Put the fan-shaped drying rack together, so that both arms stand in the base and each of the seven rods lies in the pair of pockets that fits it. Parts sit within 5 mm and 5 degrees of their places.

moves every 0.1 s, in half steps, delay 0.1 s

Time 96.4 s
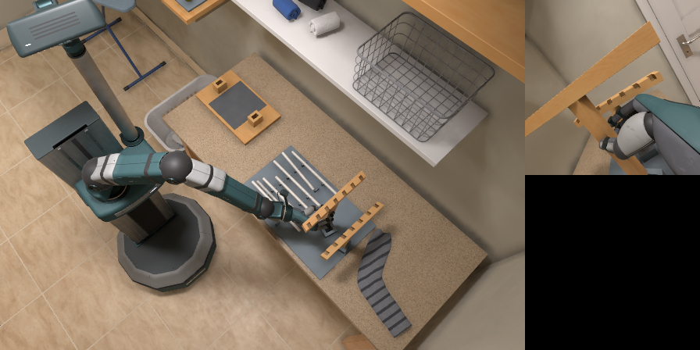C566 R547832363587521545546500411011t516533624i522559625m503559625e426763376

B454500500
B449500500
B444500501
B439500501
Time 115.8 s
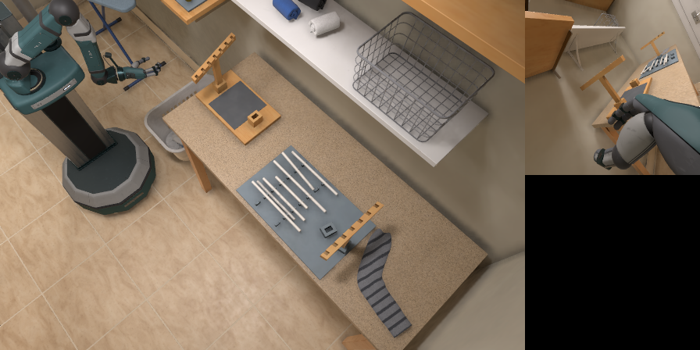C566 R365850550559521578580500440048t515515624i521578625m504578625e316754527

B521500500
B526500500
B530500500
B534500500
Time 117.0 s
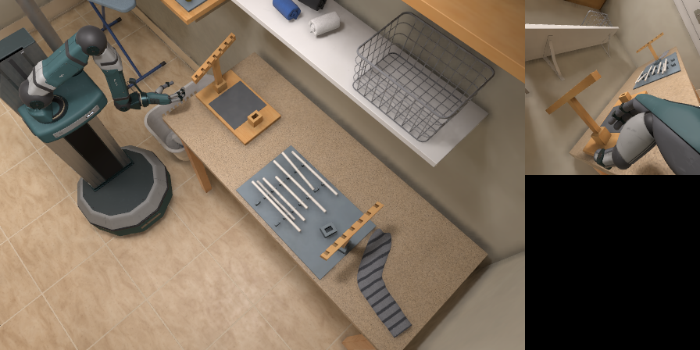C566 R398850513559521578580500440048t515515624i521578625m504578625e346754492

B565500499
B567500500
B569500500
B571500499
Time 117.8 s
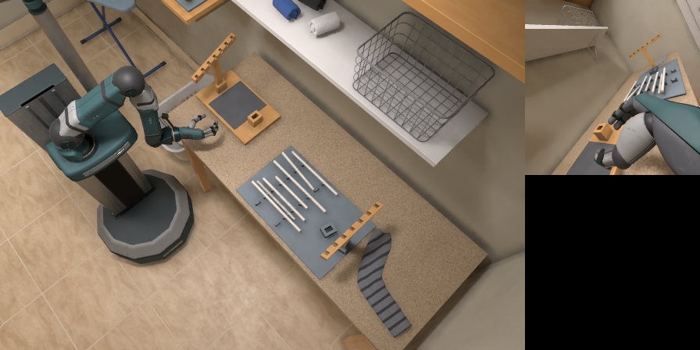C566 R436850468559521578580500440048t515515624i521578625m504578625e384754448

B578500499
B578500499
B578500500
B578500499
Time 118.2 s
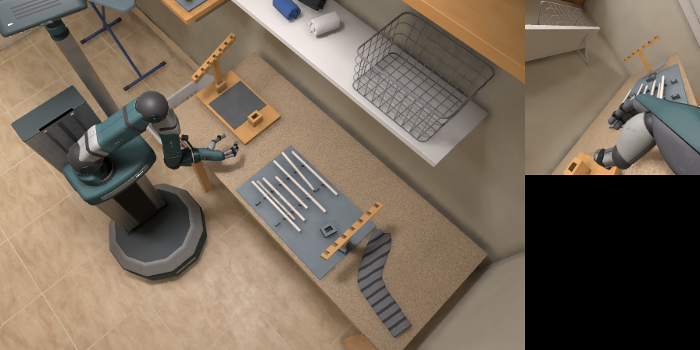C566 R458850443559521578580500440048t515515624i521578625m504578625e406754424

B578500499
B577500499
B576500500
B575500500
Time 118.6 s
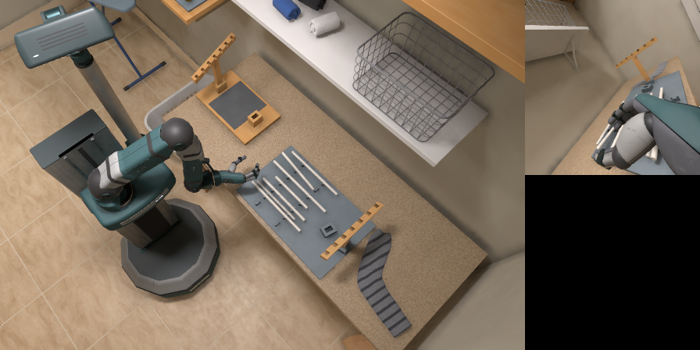C566 R480850418559521578580500439048t515515624i521578625m504578625e427754398

B574500499
B573500499
B571500499
B569500500
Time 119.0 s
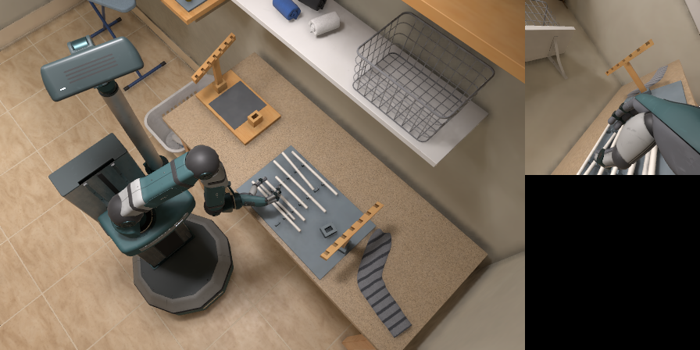C566 R500850394559521578579500439048t515515624i521578625m504578625e448754375

B566500499
B564500499
B562500499
B559500500
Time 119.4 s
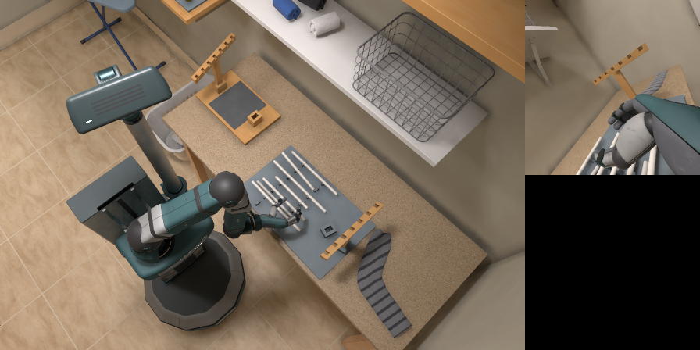C566 R518850373560521578579500439048t515515624i521578625m504578625e466754353

B555500500
B552500500
B549500499
B546500499
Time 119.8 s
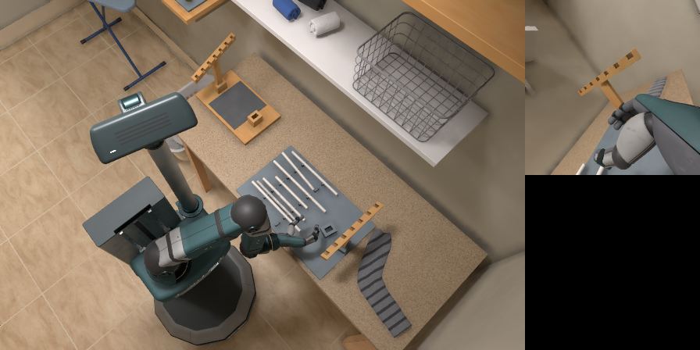C566 R533850355560521578579500439048t515515624i521578625m504578625e482754335

B542500500
B538500500
B533500500
B529500500
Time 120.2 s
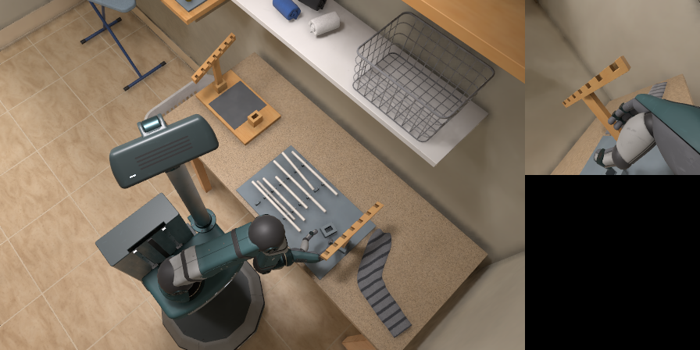C566 R546851341560521577579500439048t515515624i521578625m504578625e496754318

B525500500
B521500500
B517500500
B512500500
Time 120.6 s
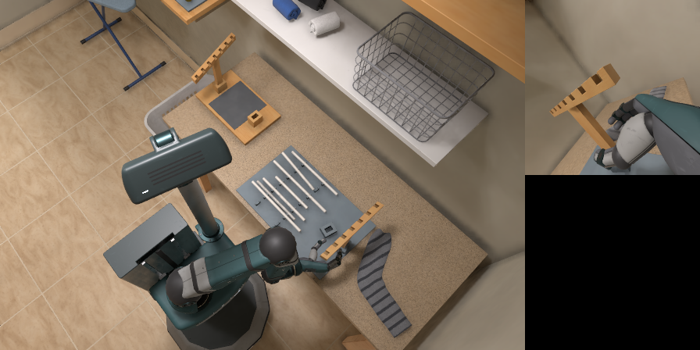C566 R551851334560521577579500439048t515515624i521578625m504578625e501754313

B508500500
hold
hold
hold
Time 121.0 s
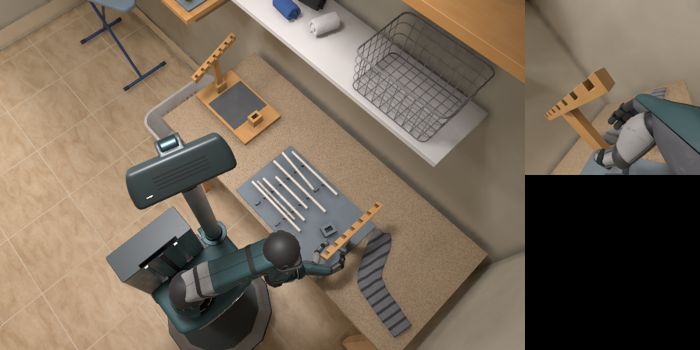C566 R553851332560521577579500439048t515515624i521578625m504578625e503754310

R508500504t500503500i500497500m500497500
R519500506t500510499i500494500
R529502510t500503500i500498500
R534504517500498500500t501514498i500491499m500495499
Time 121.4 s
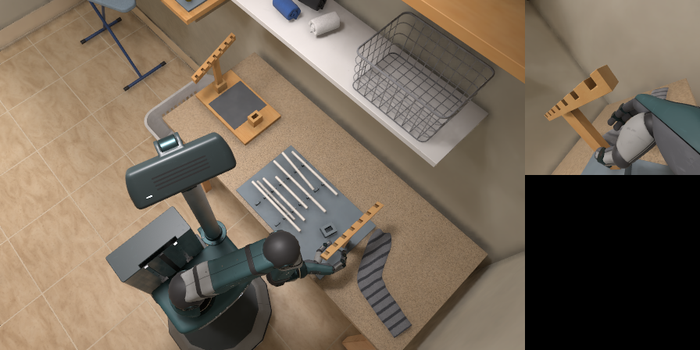C566 R555851333560521578579500439040t515520624i521574625m504576625e503754310

R538504522t500497500i500501500m500499500
R537504525500496500500
R529504527t499493501m500502501
R522504526498496501500
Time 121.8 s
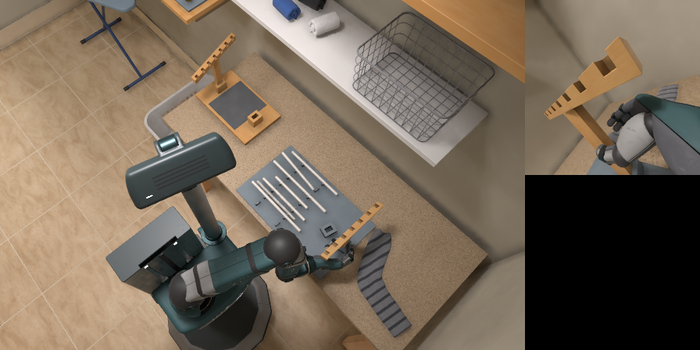C566 R563852338558520579581500441039t515520624i521574625m504574625e504756311

R514504520
R507504514500498500500
R503502507
hold
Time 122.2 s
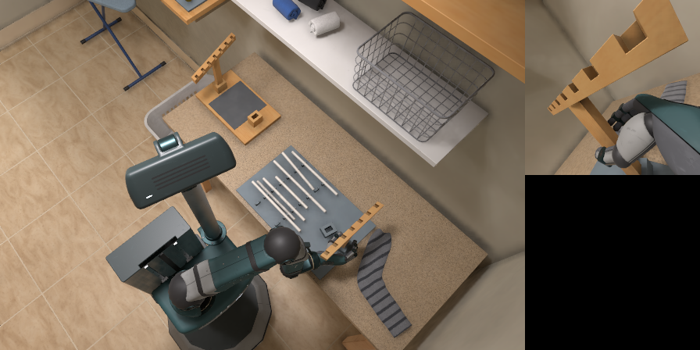C566 R566852342556521580582500443042t515518624i521575625m504575625e504757313

hold
hold
R500500500
R502500499
R501500497
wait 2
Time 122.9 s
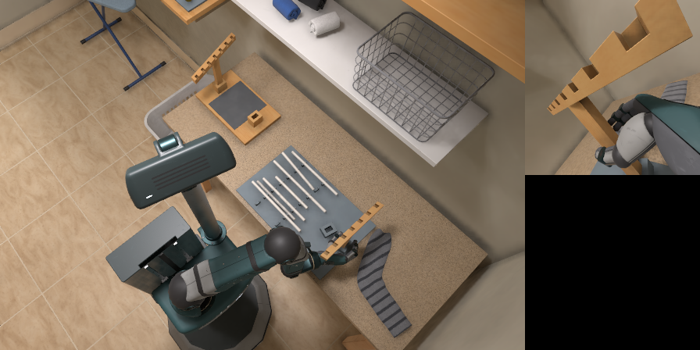C566 R566853342556521580582500442042t515518624i521575625m504575625e504757313

hold
R500500500t500505500i500496500m500495500
hold
Rt500505500i500496500m500495500
Rt500504500i500496500m500495500
Rt500504500i500496500m500495500
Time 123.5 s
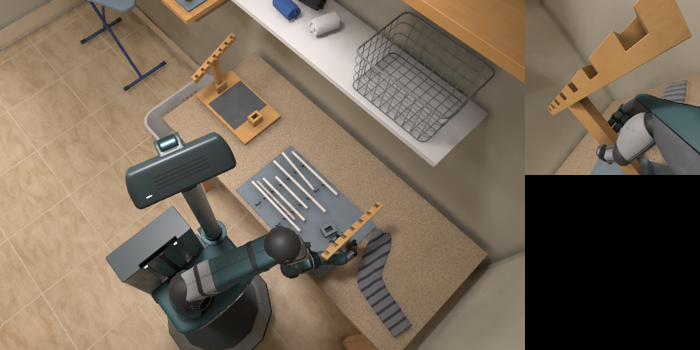C566 R566853342556521580582500442033t515523624i521571625m504570625e504757313

Ri500496500m500495500
Rt500504500i500496500m500495500
Rt500504500i500496500m500495500
Rt500504500i500496500m500494500
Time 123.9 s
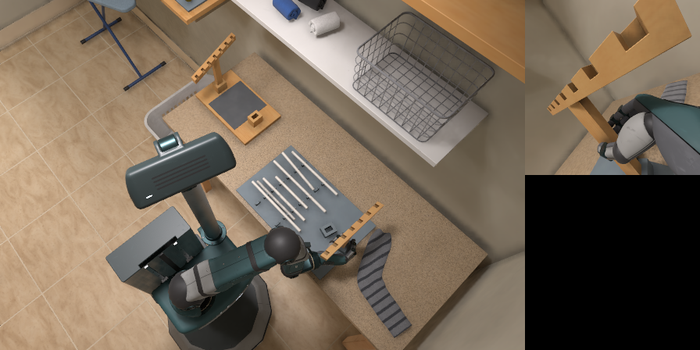C566 R566853342556521580582500442024t515526624i521566625m504565626e504757313

Rt500504500i500496500m500494500
Rt500504500i500496500m500494500
Rt500499500i500496500m500500499
Ri500496500
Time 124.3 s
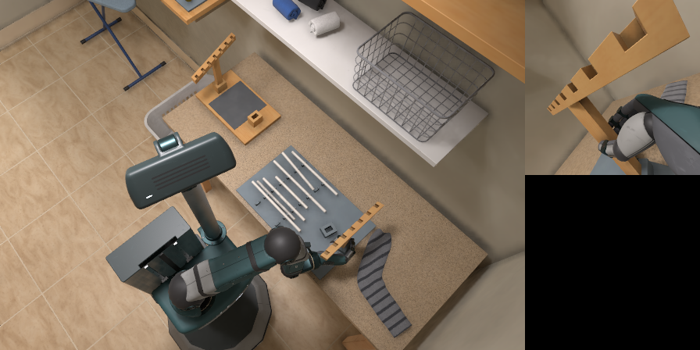C566 R566853342556521580582500442016t515529625i521562625m504560626e504757313

Ri500496500
Rt500503500i501500500m500499500
Rt501518495i500492497m500494498
Rt503533487i499483492m501489496
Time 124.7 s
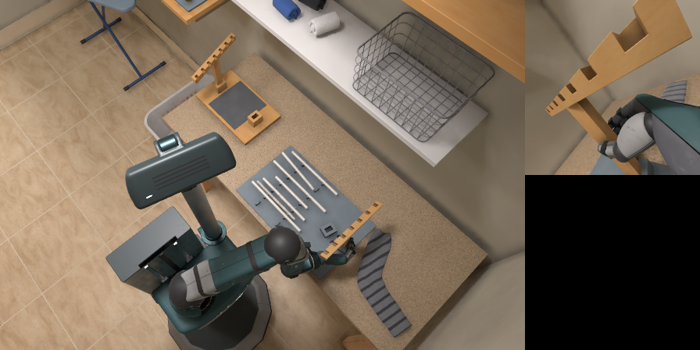C566 R566853342556521580582500442017t515528625i521559626m504560625e504757313

Rt505540480i498475487m501486493
Rt505538481m501486493
Rt505538481m501485493
hold
hold
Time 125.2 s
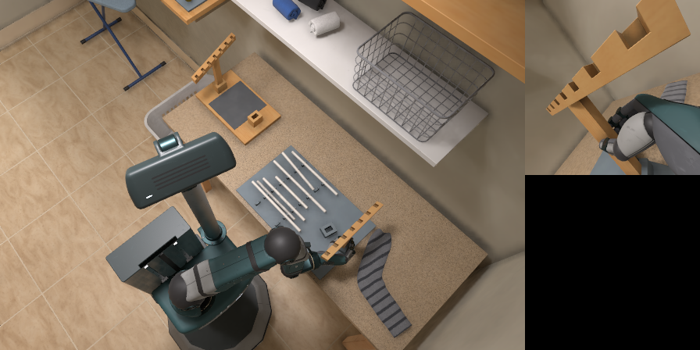C566 R566853342556521580582500442011t515532624i522558625m504559625e504757313

R500496500
R500492500
R500488500
R500484500
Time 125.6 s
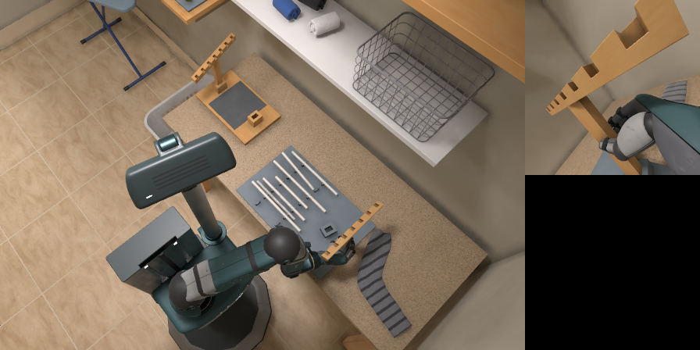C566 R566852342556521580582500442011t516532624i522558625m506559625e504757313

R500482500500500500500
R500480500
R498478501
R498474501
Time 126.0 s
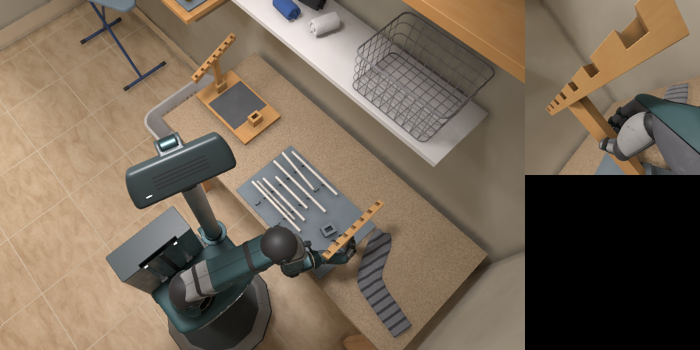C566 R566848342556521580582500442011t516532624i522558625m506559625e502753313

R498472501
R500468500
R500462500
R502458499
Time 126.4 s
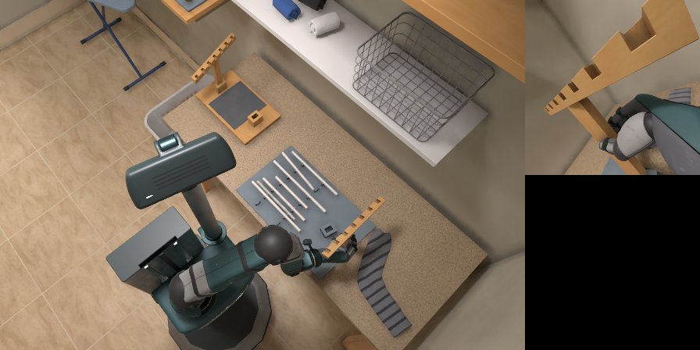C566 R566842342556521580582500442011t516532624i522558625m506559625e498748312

R500460500
R500464500
R500472500
R500482500
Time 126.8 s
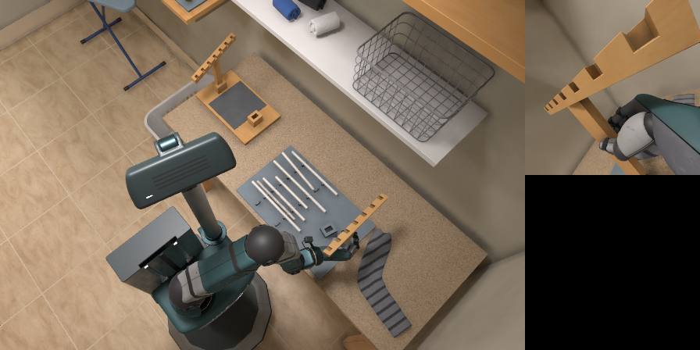C566 R566834342556521580582500442011t516532624i522558625m506559625e493742310

R500490500
hold
Rt506538481
hold
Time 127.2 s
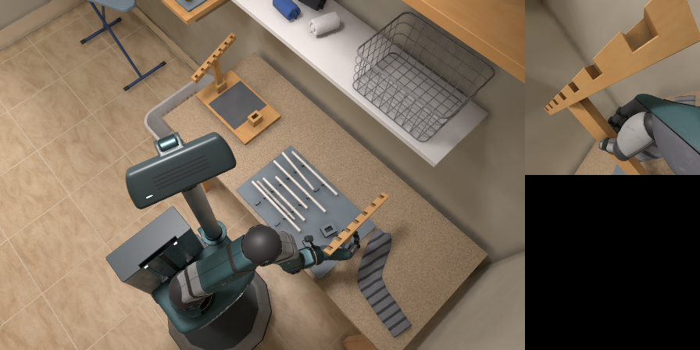C566 R566833342556521580582500442011t516532624i522558625m506559625e491740309

hold
R512498491500502500500
R528498483500506500500
R547498472500508500500
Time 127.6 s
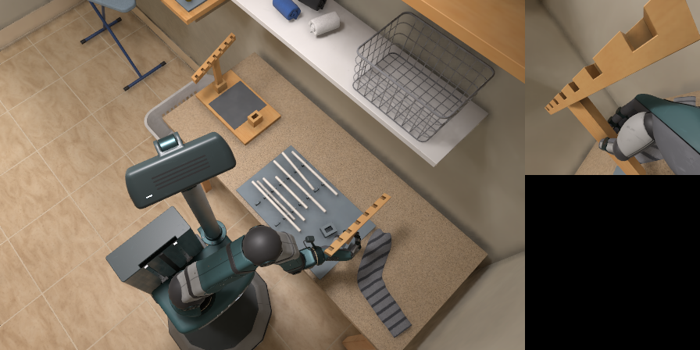C566 R568832341557521579581500441011t516532624i522558625m506559625e491740309

R560500465500510500500
R571500461501510502500
R576498457501512502500
R577498454498512501500
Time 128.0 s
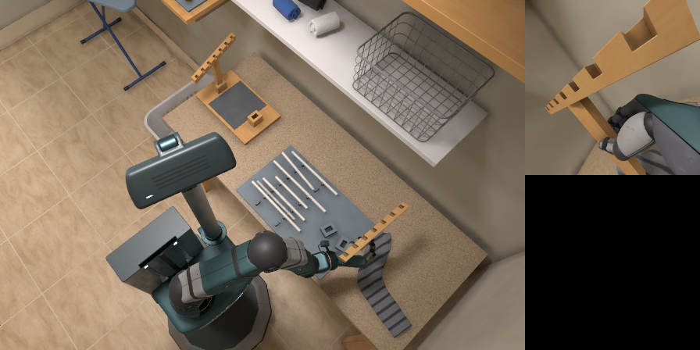C566 R582833334562521575577501436011t516532624i522558625m506559625e494742306

R576498452498512501500t506538481m499484492
R574498453500510500500
R575498451501510502500
R575498451499510503500
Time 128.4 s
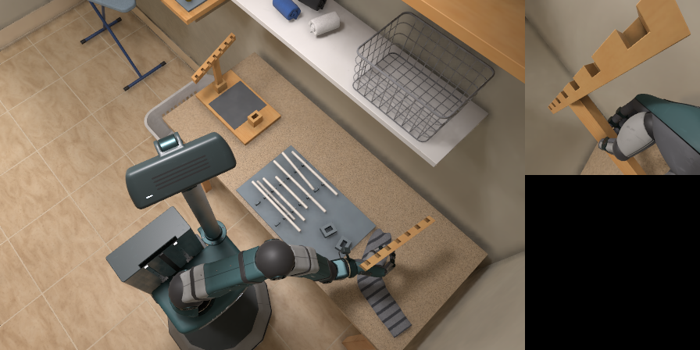C566 R600833324568522570571501430011t517532624i522558625m504558625e500747301

R575500451498510501500
R575502451500510500500i498476488m501486493
R578500452500508500500
R578496452500508500500
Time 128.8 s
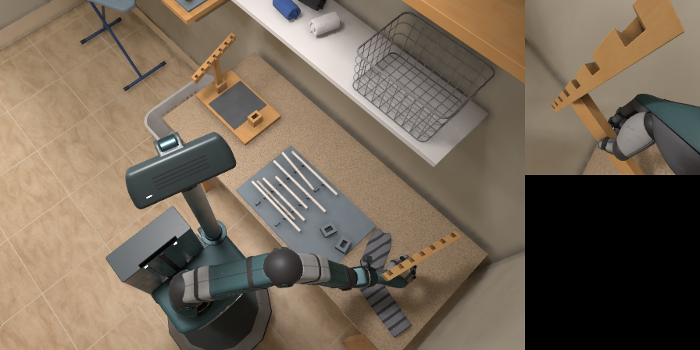C566 R614833316572522566567501426011t517532624i521558625m505557625e504752298

R574496451500508500500
R566496454501508502500
R556498460
R541498472498504501500
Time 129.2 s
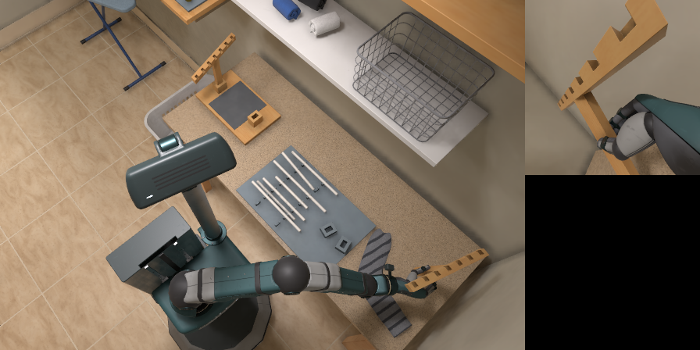C566 R631833306575523562563502422011t519532624i520558625m506556625e509761294

R526500479t501538481i500475488m499488493
R513500489500502500500
hold
hold
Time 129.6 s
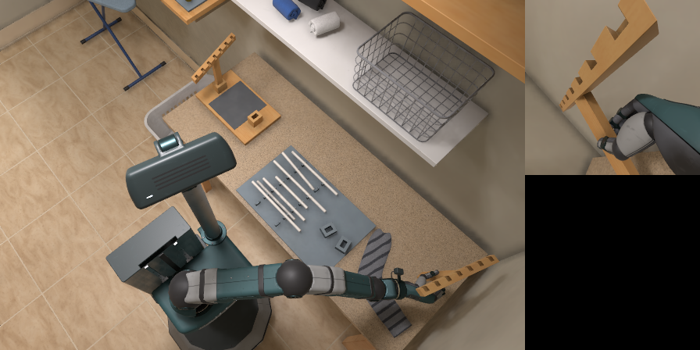C566 R634833303576523561562502422011t519532624i520559625m504556624e511764293

R499498498
R499498498
B498500500
Rt500538481m501489494 B493500500
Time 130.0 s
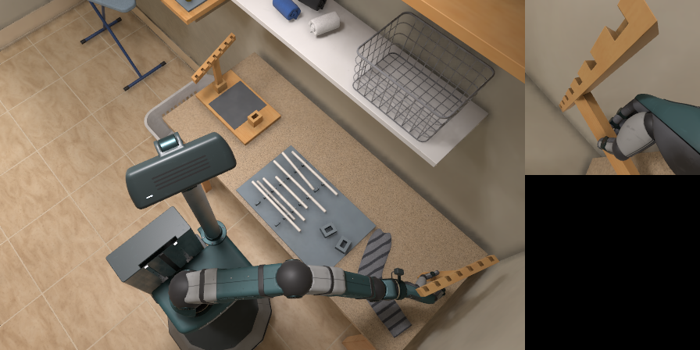C566 R634833303576523561562502422011t519532624i520559625m504556624e511764293

B488500500
B482500500
B477500500
B472500500
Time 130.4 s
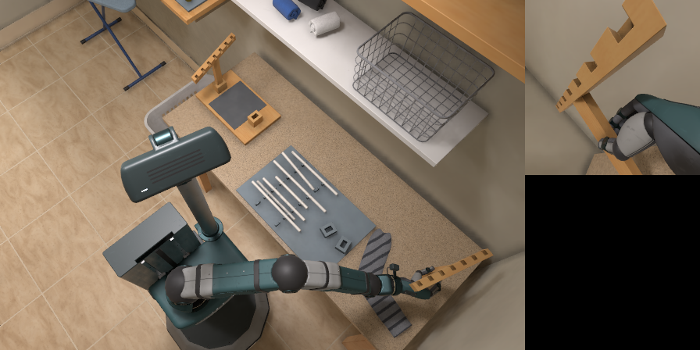C566 R631833308576523561562502422011t517532624i520559625m505557624e508764296

B467500500
B462500500
B458500500
B454500501
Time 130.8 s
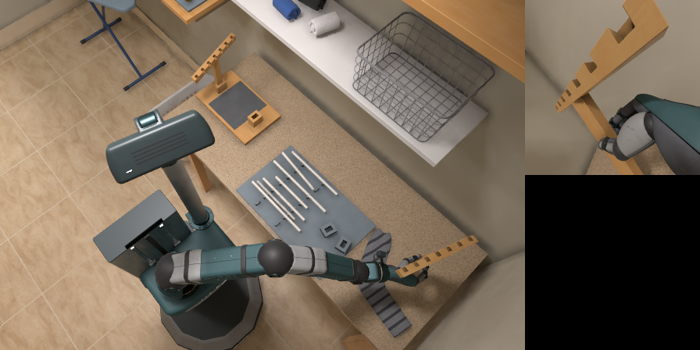C566 R621833319576523561562502422011t517532624i520559625m505557625e499764306

B450500501
B446500501
Rt501538481 B442500500
B439500500
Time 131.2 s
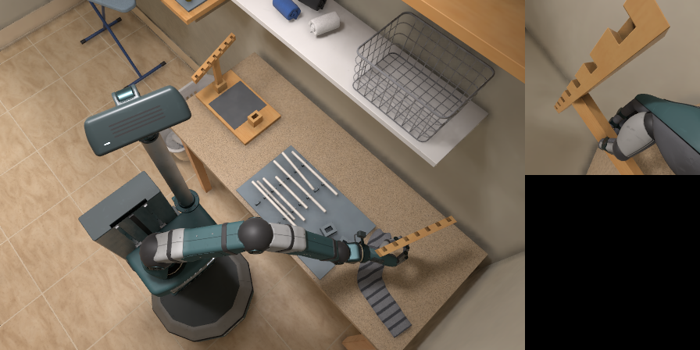C566 R607833335576523561562502422011t517532624i520559625m505557625e485764322

B435500500
B433500501
B430500501
B428500501
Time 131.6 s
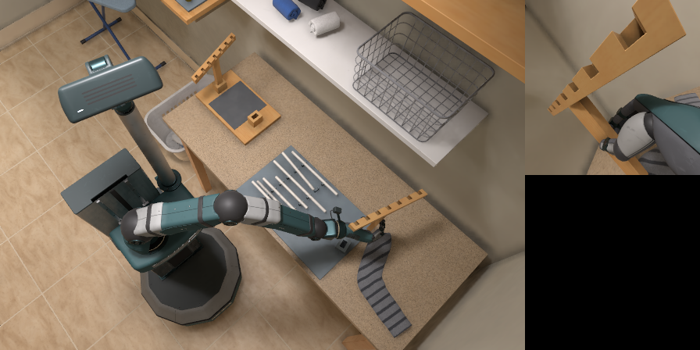C566 R589833357576523561562502422011t514532624i520558625m505559625e468764343

Rm500485493 B426500500
B425500500
B424500500
B423500501
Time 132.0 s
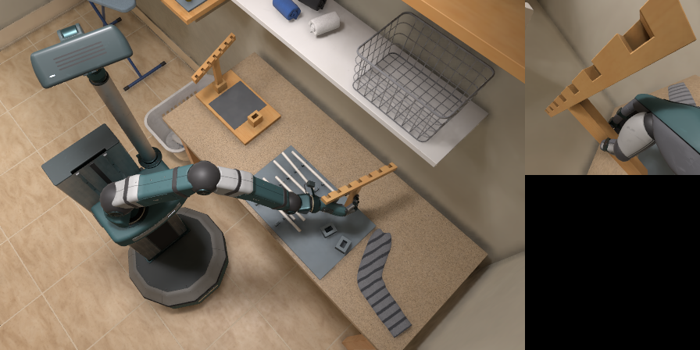C566 R566833383576523561562502422011t513532624i520558625m504559625e443764373

B423500501
B423500501
B423500500
B424500500
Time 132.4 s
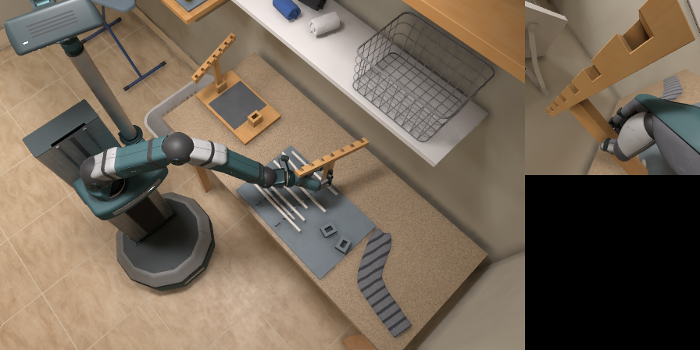C566 R548833406576523561563502422011t513532624i520558625m504559625e427764391

B425500500
Rt505537482m501484492 B426500501
B428500501
B430500501
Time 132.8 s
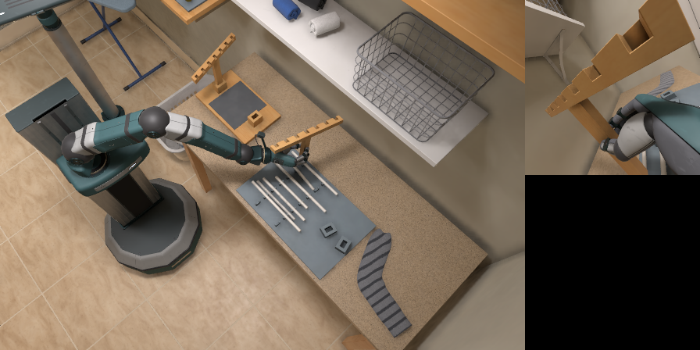C566 R527833430576523561563502422011t513532624i520558625m503559625e406764415

B433500500
B435500500
B439500500
B442500501
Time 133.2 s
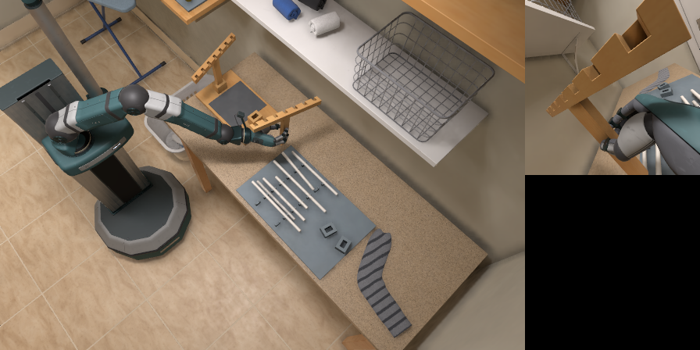C566 R508833451576523561563502422011t513532624i520558625m503559625e387764437

B446500501
B450500500
B454500500
B458500500
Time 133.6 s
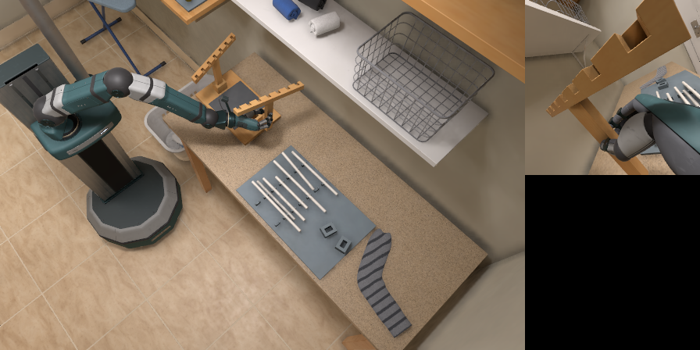C566 R494833468575523561563502422011t513532624i520558625m503559625e372764455

Rt506537482m502485492 B462500500
B467500500
B472500500
B478500500
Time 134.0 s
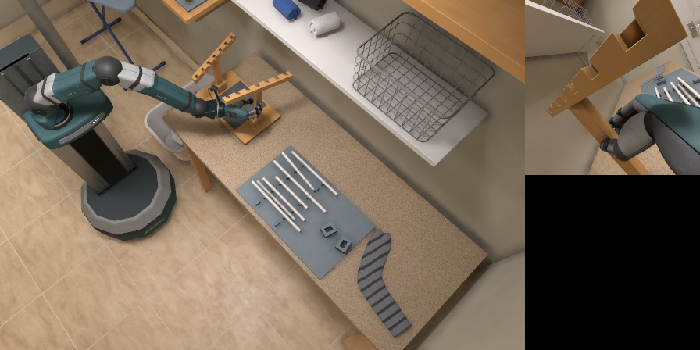C566 R484833480575523561563502422011t514532624i520558625m503559625e361764467

B483500500
B488500500
B493500500
hold
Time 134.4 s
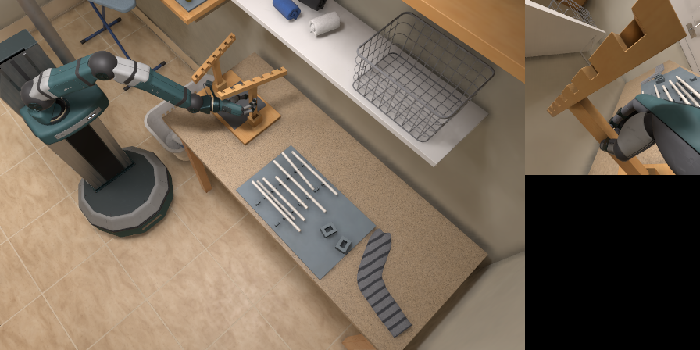C566 R479833485575523561563502422011t514532624i520558625m503559625e356764473

hold
hold
hold
R499502498501500497500
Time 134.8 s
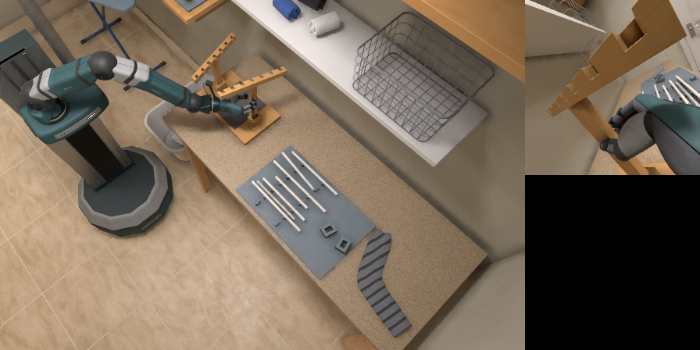C566 R479833485575523561563502422011t514532624i520558625m503559625e356764473

R501508497
R503510497500500496500
R501510497500500496500
R501508497500500496500
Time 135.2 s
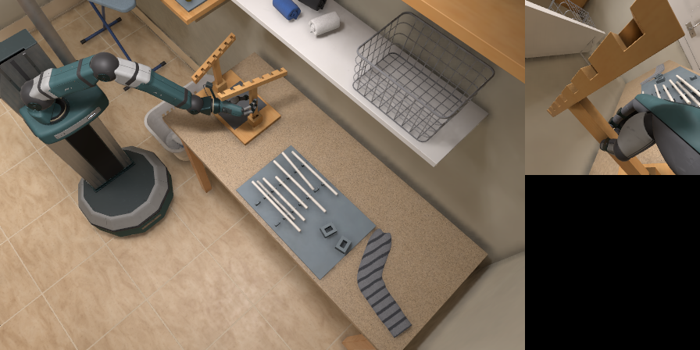C566 R480834485576521561563501422011t514532624i520558625m503559625e357766473

R501508497500500496500
R499506498501500497500
hold
hold
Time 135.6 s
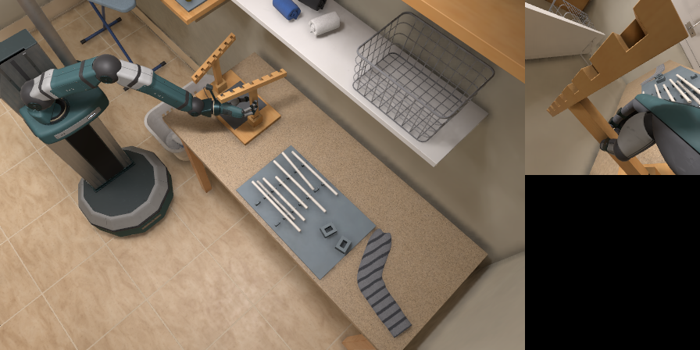C566 R480836484577519561562500422011t514532624i520558625m503559625e358768473

hold
R500498500
R498496501t507537482
hold
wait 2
